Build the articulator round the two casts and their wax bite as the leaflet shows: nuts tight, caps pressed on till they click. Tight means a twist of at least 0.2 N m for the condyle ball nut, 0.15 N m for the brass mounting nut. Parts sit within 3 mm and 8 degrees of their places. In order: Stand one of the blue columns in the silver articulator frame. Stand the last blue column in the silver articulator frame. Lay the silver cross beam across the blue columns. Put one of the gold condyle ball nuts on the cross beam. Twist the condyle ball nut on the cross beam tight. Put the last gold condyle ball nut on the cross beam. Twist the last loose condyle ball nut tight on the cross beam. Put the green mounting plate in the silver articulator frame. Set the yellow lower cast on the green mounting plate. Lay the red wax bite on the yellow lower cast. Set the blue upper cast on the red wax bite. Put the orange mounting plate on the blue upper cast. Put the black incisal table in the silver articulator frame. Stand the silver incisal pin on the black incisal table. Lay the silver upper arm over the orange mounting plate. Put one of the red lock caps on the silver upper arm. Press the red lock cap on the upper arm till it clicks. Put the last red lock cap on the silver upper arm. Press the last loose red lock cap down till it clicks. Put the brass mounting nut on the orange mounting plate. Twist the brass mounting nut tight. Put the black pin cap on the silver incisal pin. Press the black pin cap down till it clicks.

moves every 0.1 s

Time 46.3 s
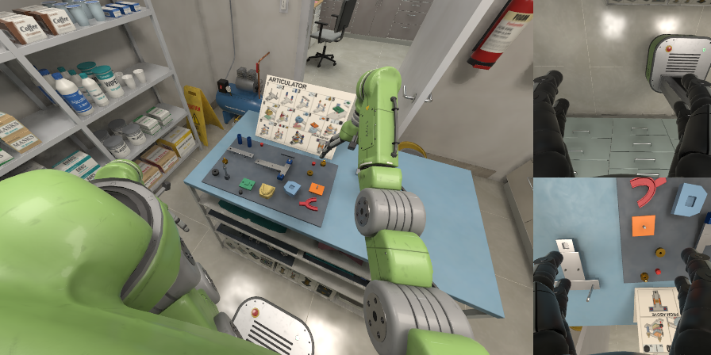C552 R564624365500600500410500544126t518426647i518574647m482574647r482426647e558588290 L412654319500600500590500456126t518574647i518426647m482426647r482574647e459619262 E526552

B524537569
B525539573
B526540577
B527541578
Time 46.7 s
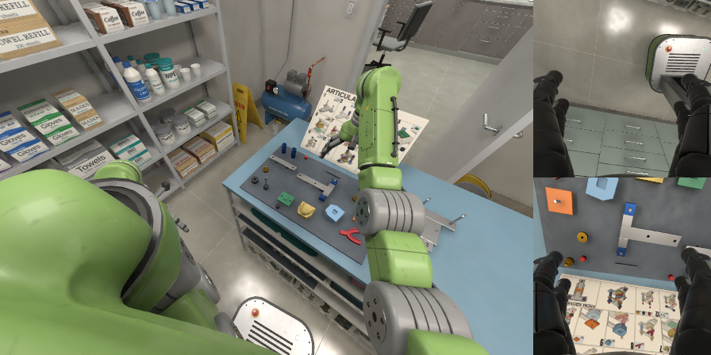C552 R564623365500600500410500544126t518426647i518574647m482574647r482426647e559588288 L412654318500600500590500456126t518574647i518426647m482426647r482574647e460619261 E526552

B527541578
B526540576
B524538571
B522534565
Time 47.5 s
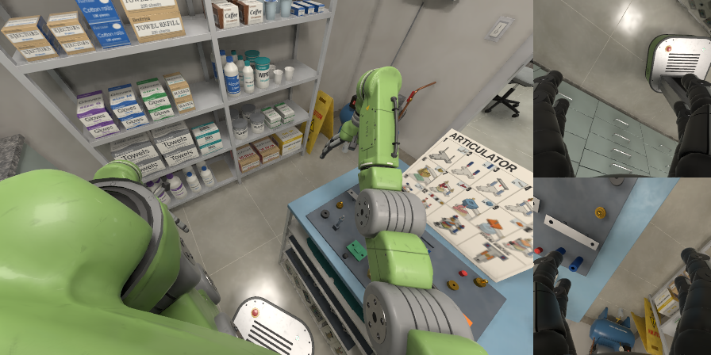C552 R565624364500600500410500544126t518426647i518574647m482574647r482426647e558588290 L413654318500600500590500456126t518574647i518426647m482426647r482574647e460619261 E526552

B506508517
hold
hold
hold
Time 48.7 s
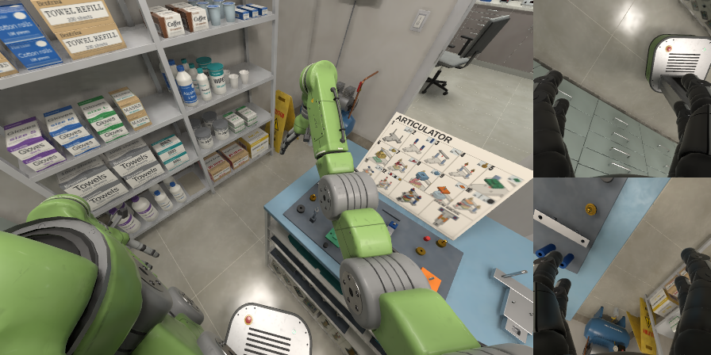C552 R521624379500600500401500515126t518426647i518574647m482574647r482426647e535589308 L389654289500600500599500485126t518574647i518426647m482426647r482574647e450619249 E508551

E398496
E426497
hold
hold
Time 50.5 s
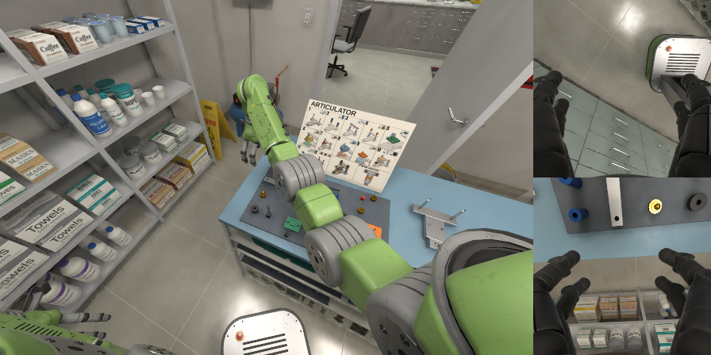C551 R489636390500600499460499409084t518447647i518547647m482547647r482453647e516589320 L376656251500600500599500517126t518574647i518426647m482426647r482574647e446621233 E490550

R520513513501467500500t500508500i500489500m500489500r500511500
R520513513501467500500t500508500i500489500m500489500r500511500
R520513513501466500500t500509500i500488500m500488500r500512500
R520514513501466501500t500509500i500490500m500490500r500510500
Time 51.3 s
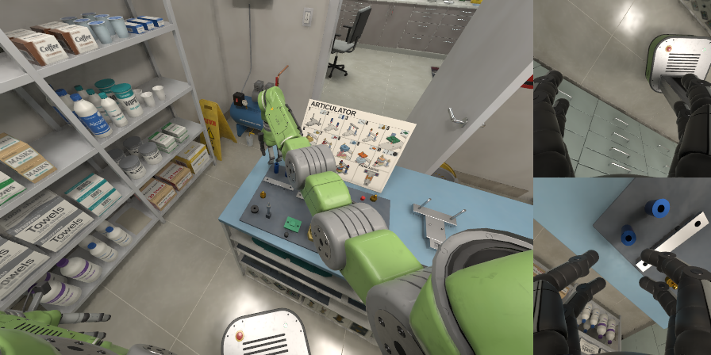C551 R502650400500600499543499410044t518467647i518527646m482527646r482473646e523586326 L376656251500600500599500517126t518574647i518426647m482426647r482574647e446621233 E490550

Rt500504500i500501500m500501500r500499500
Rt500508499i500494499m500494499r500506499
Rt500498502i500511503m500511503r500489503
hold
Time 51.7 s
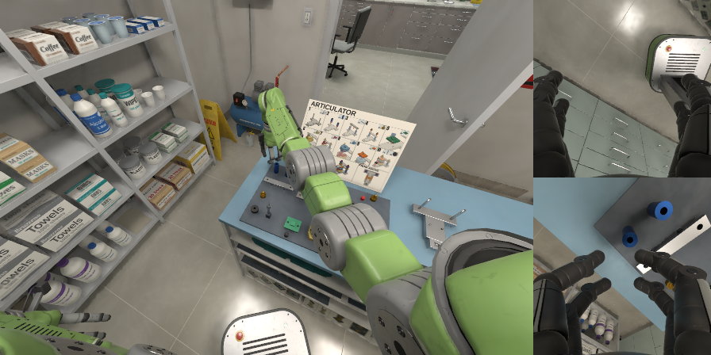C551 R502650401500600500543500410034t518473646i518523646m482523646r482477646e523587326 L376656251500600500599500517126t518574647i518426647m482426647r482574647e446621233 E490550

Rt500497501
R502499498
R503498497
hold
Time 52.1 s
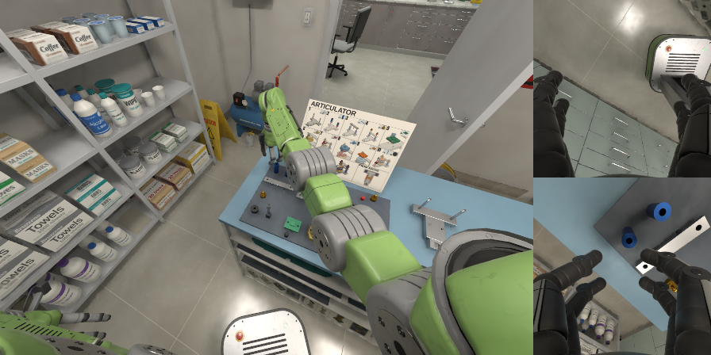C551 R503650400500600500543500410041t518471647i518528647m482528647r482472647e523588325 L376656251500600500599500517126t518574647i518426647m482426647r482574647e446621233 E490550

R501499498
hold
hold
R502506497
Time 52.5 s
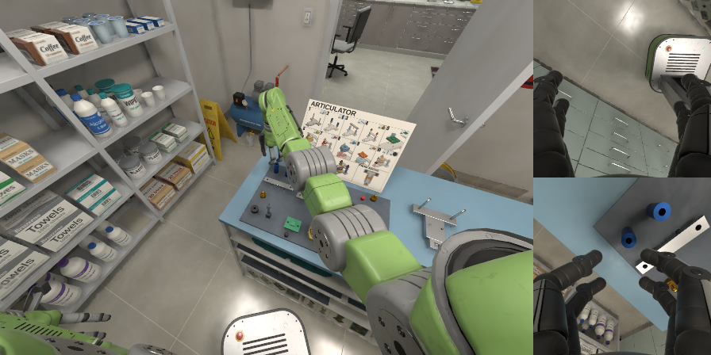C551 R503650400500600500543500410042t518471647i518528647m482528647r482472647e523588326 L376656251500600500599500517126t518574647i518426647m482426647r482574647e446621233 E490550

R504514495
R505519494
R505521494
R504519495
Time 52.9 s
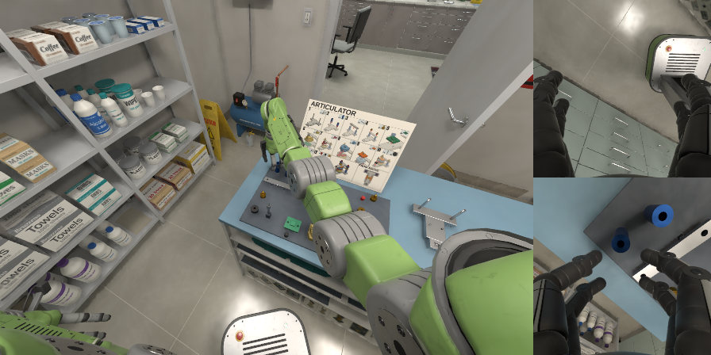C551 R504659398500600500543500410042t518471647i518528647m482528647r482472647e524593324 L376656251500600500599500517126t518574647i518426647m482426647r482574647e446621233 E490550

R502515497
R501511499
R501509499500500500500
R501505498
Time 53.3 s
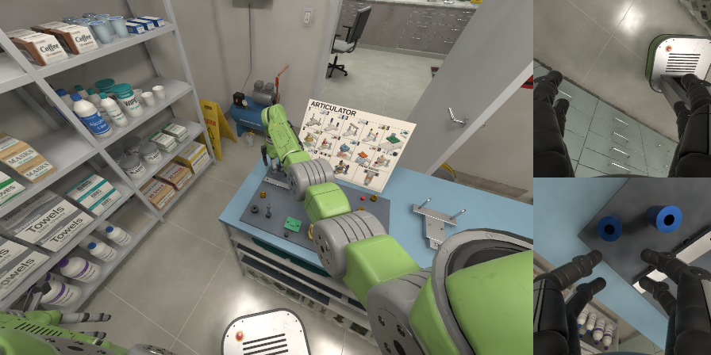C551 R504664398500600500543500410042t518471647i518528647m482528647r482472647e524596324 L376656251500600500599500517126t518574647i518426647m482426647r482574647e446621233 E490550

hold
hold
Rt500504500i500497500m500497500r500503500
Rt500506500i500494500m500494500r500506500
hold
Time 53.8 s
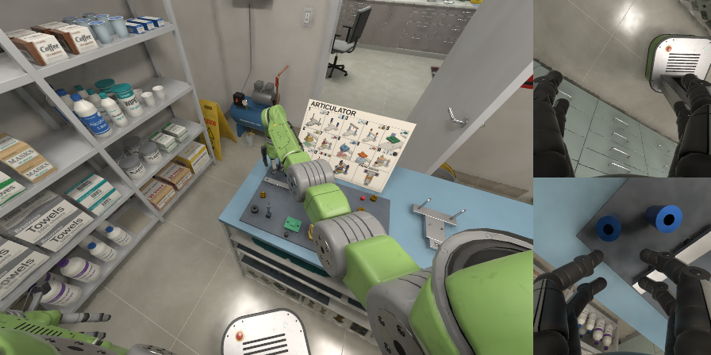C551 R504664398500600500543500410036t518474647i518526647m482526647r482474647e524596324 L376656251500600500599500517126t518574647i518426647m482426647r482574647e446621233 E490550

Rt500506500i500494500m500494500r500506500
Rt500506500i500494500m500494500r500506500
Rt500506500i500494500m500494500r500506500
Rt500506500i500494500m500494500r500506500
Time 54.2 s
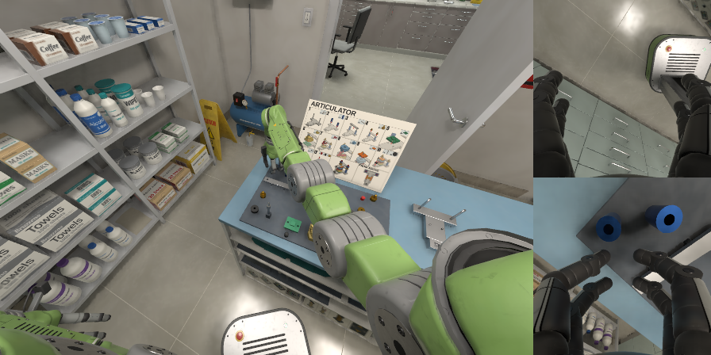C551 R504664398500600500543500410022t518481647i518519647m482519647r482481647e524596324 L376656251500600500599500517126t518574647i518426647m482426647r482574647e446621233 E490550

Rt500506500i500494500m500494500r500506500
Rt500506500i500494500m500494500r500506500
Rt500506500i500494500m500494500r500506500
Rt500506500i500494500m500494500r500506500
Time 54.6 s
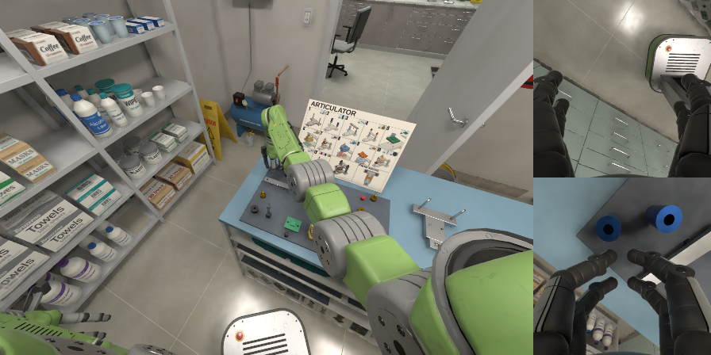C551 R504664398500600500543500410008t518488647i518513647m482513647r482487647e524596324 L376656251500600500599500517126t518574647i518426647m482426647r482574647e446621233 E490550

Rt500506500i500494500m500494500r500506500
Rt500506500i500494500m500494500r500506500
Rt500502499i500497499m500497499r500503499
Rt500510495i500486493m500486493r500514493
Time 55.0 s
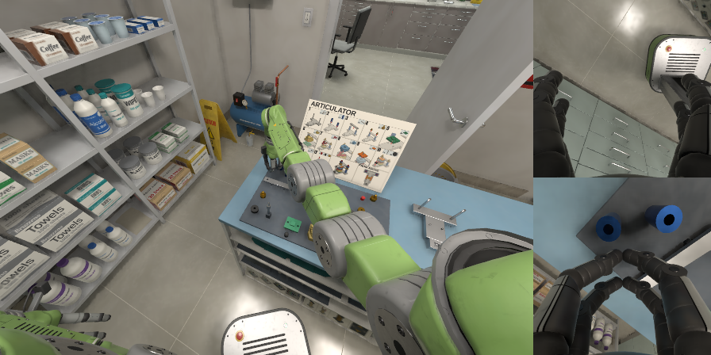C551 R504664398500600500543500410000t518495646i518506646m482506646r482494646e524596324 L376656251500600500599500517126t518574647i518426647m482426647r482574647e446621233 E490550

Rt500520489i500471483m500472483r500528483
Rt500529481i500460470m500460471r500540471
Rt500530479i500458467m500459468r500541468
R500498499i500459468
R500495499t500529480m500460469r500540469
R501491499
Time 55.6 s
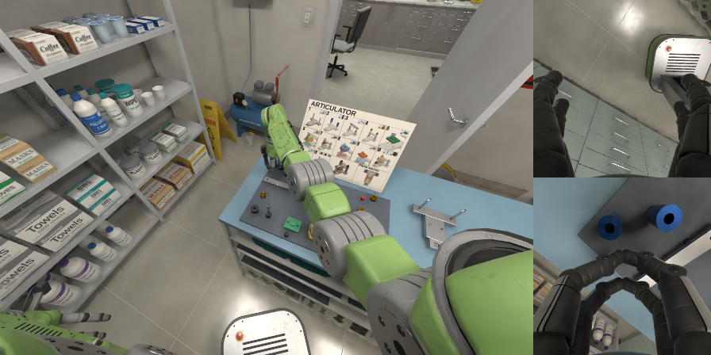C551 R504662398500600500543500410000t518497645i518506646m482505645r482495645e524596324 L376656251500600500599500517126t518574647i518426647m482426647r482574647e446621233 E490550

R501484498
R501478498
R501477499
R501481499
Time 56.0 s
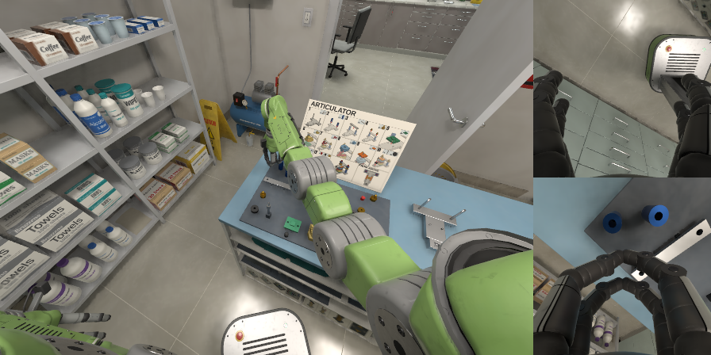C551 R504654398500600500543500410000t518497645i518506646m482505645r482495645e524593323 L376656251500600500599500517126t518574647i518426647m482426647r482574647e446621233 E490550

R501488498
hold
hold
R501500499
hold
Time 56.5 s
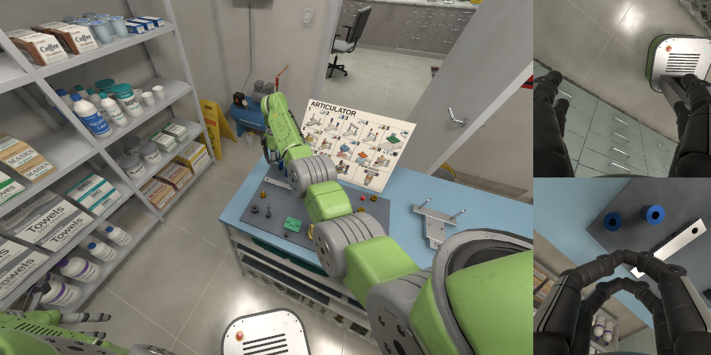C551 R504652398500600500543500410000t518497645i518506646m482505645r482495645e524592324 L376656251500600500599500517126t518574647i518426647m482426647r482574647e446621233 E490550

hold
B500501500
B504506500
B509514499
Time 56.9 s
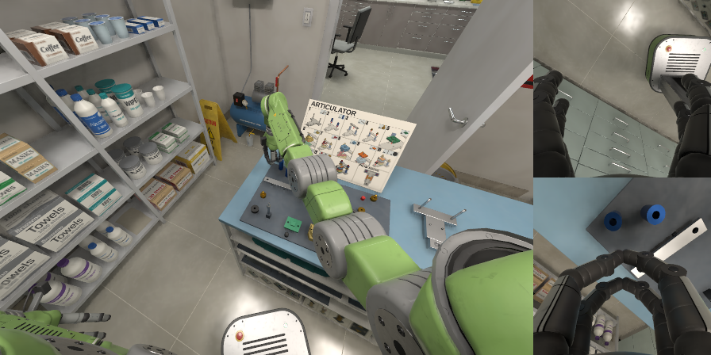C551 R504652399500600500543500410000t518497645i518506646m482505645r482495645e523592324 L376655251500600500598500517126t518574647i518426647m482426647r482574647e445621233 E490550

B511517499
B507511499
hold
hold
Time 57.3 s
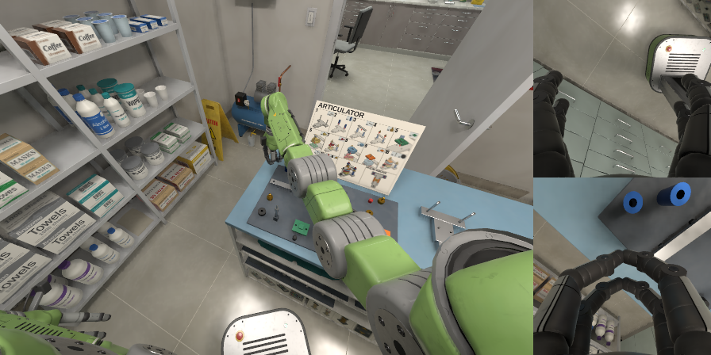C551 R506653398501600499543499410000t518497645i518506646m482505645r482495645e528592322 L378657251501600499599499517126t518574647i518426647m482426647r482574647e449621231 E490550

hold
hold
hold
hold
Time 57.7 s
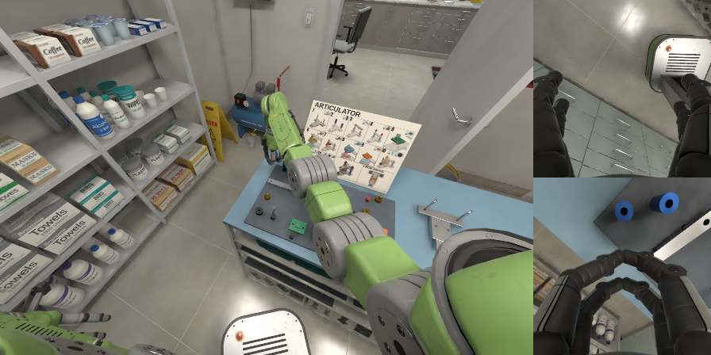C551 R504652399500600500543500410000t518497645i518506646m482505645r482495645e523592324 L376655251500600500598500517126t518574647i518426647m482426647r482574647e444621234 E490550

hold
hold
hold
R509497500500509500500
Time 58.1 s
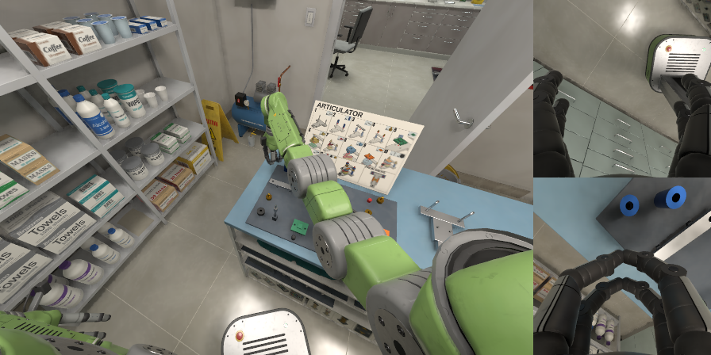C551 R505652398500600500543500410000t518497645i518506646m482505645r482495645e525592323 L377656251500600500599500517126t518574647i518426647m482426647r482574647e447621232 E490550

R516495504500518500500t500520486i500468477m500469478r500531478
R520494507500524501500t500498497i500493494m500495494r500505494
R521495509501527500500t500479501i500518500m500519501r500481501
R519495508501525500500t500477501i500524501m500524501r500476501
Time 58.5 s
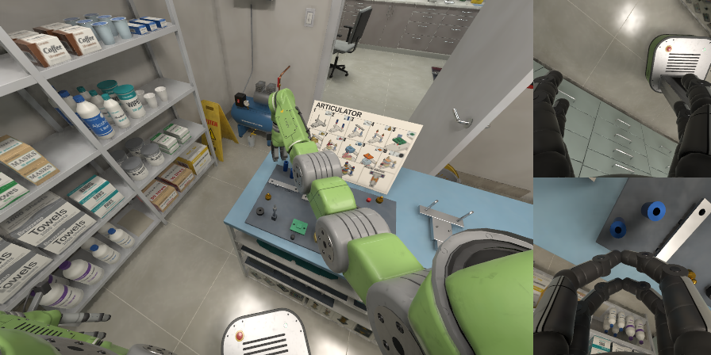C551 R511651402500600500511500401000t518491644i518506644m482507644r482493644e528591326 L376656251500600500598500517126t518574647i518426647m482426647r482574647e446621233 E490550

R516496505500519500500t500480502i500523503
R509497502500511500500m500513501r500487501
R504498499
hold
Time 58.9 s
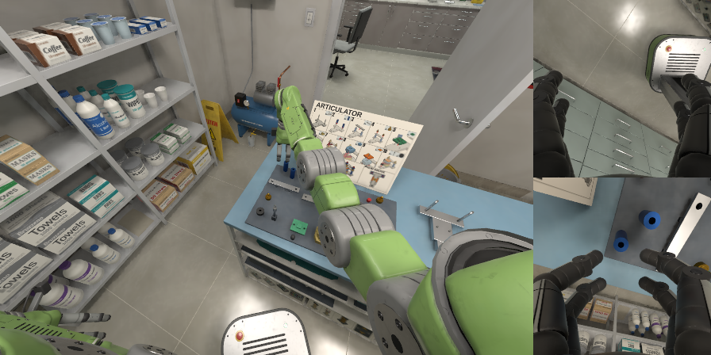C551 R516650403500600500493500400040t518471646i518528647m482528646r482472646e530590327 L376656251500600500599500517126t518574647i518426647m482426647r482574647e446621233 E490550

hold
hold
hold
R500499499
hold
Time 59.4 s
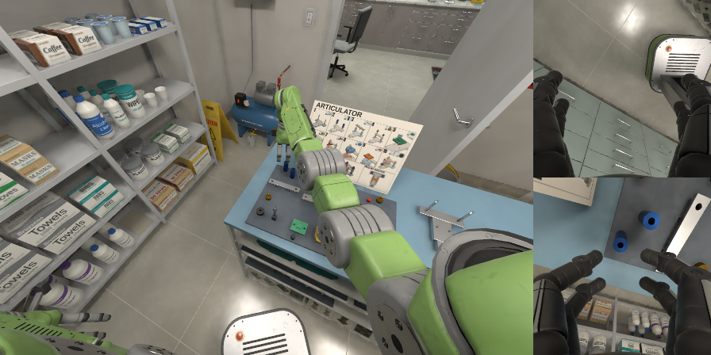C551 R516650403500600500493500400041t518471646i518528647m482529646r482471646e530590327 L376656251500600500599500517126t518574647i518426647m482426647r482574647e446621233 E490550

hold
hold
R500510498
R499521499
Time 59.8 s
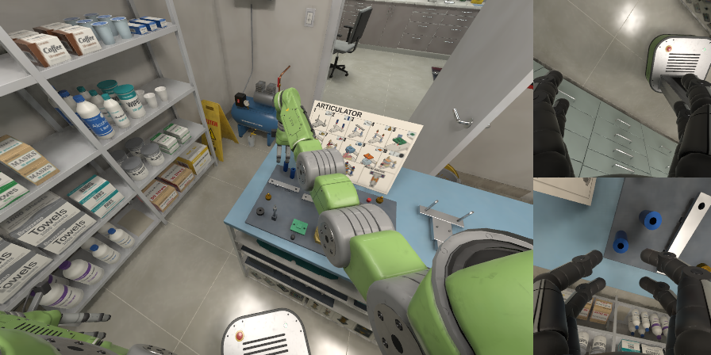C551 R515653403500600500493500400041t518471646i518528647m482529646r482471646e530590327 L376656251500600500599500517126t518574647i518426647m482426647r482574647e446621233 E490550

R499525499
R500522499
R500519499
R500514499
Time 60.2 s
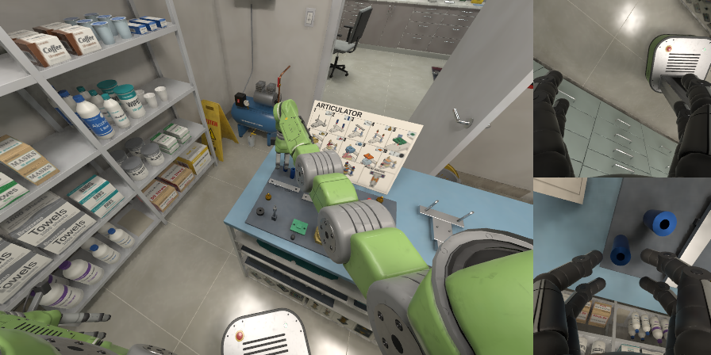C551 R515662404500600500493500400041t518471646i518528647m482529646r482471646e529592328 L376656251500600500599500517126t518574647i518426647m482426647r482574647e446621233 E490550

R501507498
hold
hold
Rt500502500i500497500m500498500r500502500
Rt500505500i500495500m500496500r500504500
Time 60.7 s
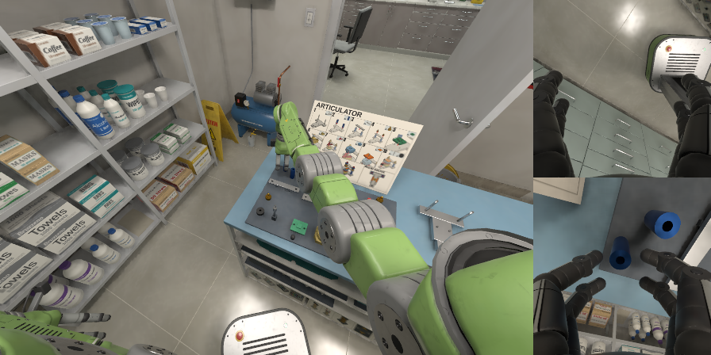C551 R515664404500600500493500400039t518472646i518527647m482528646r482472646e529593328 L376656251500600500599500517126t518574647i518426647m482426647r482574647e446621233 E490550

Ri500495500
Rt500505500i500495500m500496500r500504500
Rt500505500i500495500m500496500r500504500
Rt500505500i500495500m500496500r500504500
